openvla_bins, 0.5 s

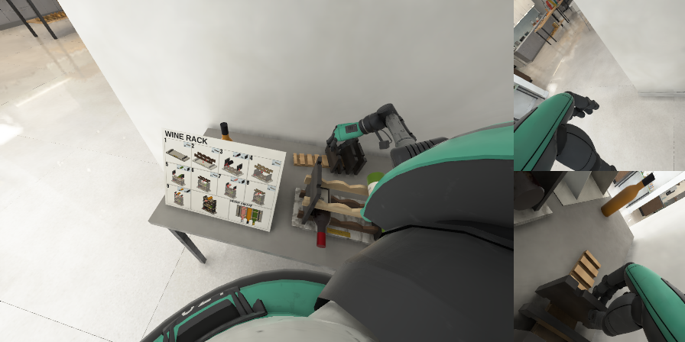R 342 -101 798, 0 41 91, -100 -7 3, 8, tips 15 36 125, 24 58 126, 6 59 125, -10 40 62, -21 40 56. L -532 -91 181, -1 62 78, 45 70 -55, 96, tips 15 12 123, 21 -106 124, 4 -106 125, -13 -107 122, -28 -104 102. Base. Head -27 50. Camera 657, 1 -62 -78

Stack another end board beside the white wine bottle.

129 97 89 128 128 128 0 128 128 128 128 128 128 128 128 128 128 129 125 127 129 126 128 128 128 128 128 128 255 128 128 128 128 128 128 128 128 128 128 128 128 128 128 128 128 128 128 128 128
